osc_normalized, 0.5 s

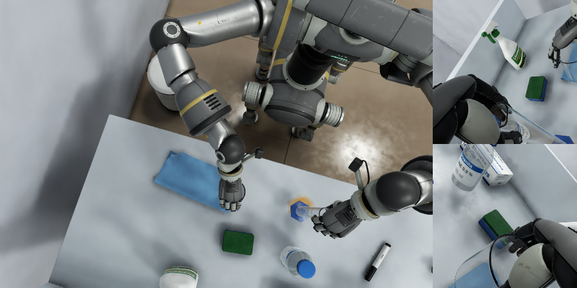R 669 -180 122, 1 0 -100, 93 36 0, 69, tips 13 2 105, 18 88 105, 3 78 106, -10 79 102, -23 80 90. L 667 33 278, 0 0 -100, -82 57 0, 23, tips 13 -21 104, 17 -58 106, 4 -56 106, -10 -50 102, -23 -52 92. Camera 706 -227 1059, -17 -5 -99, -28 96 0

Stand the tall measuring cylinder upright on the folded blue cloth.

[-0.048, -0.689, 0.007, 0.003, 0.007, -0.042, -0.34, 0.000, 0.000, 0.000, 0.006, 0.006, -0.004, 0.000, 0.000, 0.000, 0.000, 0.000, 0.000, 0.000, 0.000, 0.000, 0.002, -0.730, 0.000, -0.007, 0.000, -0.154, 0.79, 0.000, 0.000, 0.000, 0.000, 0.000, 0.000, 0.000, 0.000, 0.000, 0.000, 0.000, 0.000, 0.000, 0.000, 0.000]
